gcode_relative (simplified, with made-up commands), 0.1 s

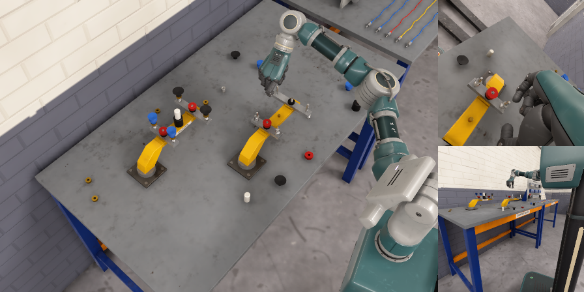R 497 -464 1081, 0 0 -100, 11 99 0, 21, tips 16 21 107, 17 72 108, 6 44 74, -10 40 66, -22 39 59. Base. Camera 202 490 2155, 27 -51 -82, -89 -45 -2

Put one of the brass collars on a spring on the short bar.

G91 G1 X-0.4 Y-0.2 Z0.1
M100 (base) 9.7 -6.3 0.0
